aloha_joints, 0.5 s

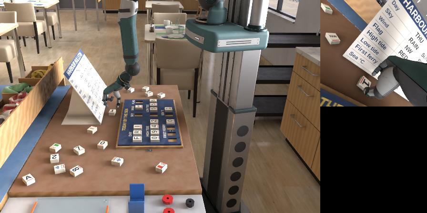R joints 26 81 104 -42 -4, 479 -194 850, -2 -4 -100, 92 -39 0, 24, tips 15 20 124, 15 74 126, 6 43 74. Torso joints 916. Base. Camera 635 1239 1540, -25 -86 -44, -96 27 2
[0.462, 1.416, 1.809, -0.732, -0.071, 0.25, 0.015, 0.020, 0.124, 0.015, 0.074, 0.126, 0.006, 0.043, 0.074, 0.916, 0.000, 0.000, 0.000]

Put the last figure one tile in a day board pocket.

[0.465, 1.492, 1.735, -0.734, -0.073, 0.26, 0.015, 0.019, 0.125, 0.015, 0.074, 0.126, 0.006, 0.044, 0.074, 0.916, 0.000, 0.000, 0.000]
